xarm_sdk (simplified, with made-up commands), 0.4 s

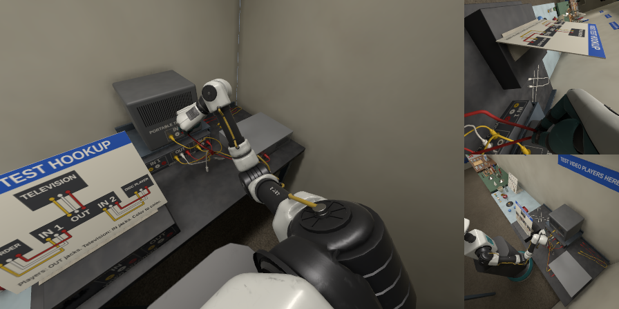R 571 -224 269, 55 3 -84, -7 100 0, 0, tips 15 43 125, 17 52 126, 7 45 63, -10 43 56, -22 42 51. Base. Head -38 45. Camera 68 -55 668, 53 -43 -73, -62 -79 1
arm.set_servo_cartesian([571.0, -223.7, 269.3, -179.8, 33.4, -176.0])
arm.set_gripper_position(0)
arm.move_thumb(15.1, 42.8, 125.4)
arm.move_index(16.7, 51.8, 125.7)
arm.move_middle(6.6, 45.2, 62.6)
arm.move_ring(-10.4, 43.3, 55.7)
arm.move_little(-21.8, 41.8, 51.2)
base.move(0.0, 0.0, 0.0)
head.move(-38.2, 45.2)

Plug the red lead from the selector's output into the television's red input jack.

arm.set_servo_cartesian([568.5, -214.6, 263.6, -179.8, 33.4, -176.1])
arm.move_thumb(16.8, 63.0, 117.7)
arm.move_index(20.4, 31.3, 116.7)
arm.move_middle(6.6, 44.9, 63.2)
arm.move_ring(-10.7, 43.7, 55.4)
arm.move_little(-21.1, 40.9, 51.6)
